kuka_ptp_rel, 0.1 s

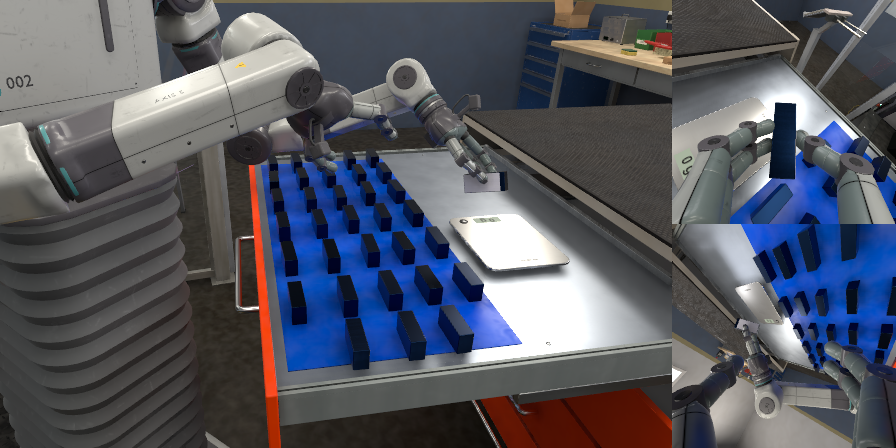R joints 62 12 -66 88 -106 56 32, 477 241 269, 11 75 -66, -82 -31 -49, 88, tips 0 -53 145, 12 52 147, -12 52 147. L joints 5 22 29 100 -134 68 -105, 596 492 170, 78 -12 -62, 5 -97 24, 18, tips 0 18 144, 12 -17 146, -12 -17 146. Torso joints 414. Camera 879 -396 514, -51 73 -45, 82 57 1

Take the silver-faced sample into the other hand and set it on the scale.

R: PTP_REL {A1 0.06, A2 0.05, A3 0.04, A4 0.12, A5 0.01, A6 0.05, A7 0.08}
R: GRIP(88.8)
L: PTP_REL {A1 2.64, A2 2.03, A3 -2.19, A4 -4.42, A5 -1.80, A6 0.59, A7 -1.46}
L: GRIP(2.9)
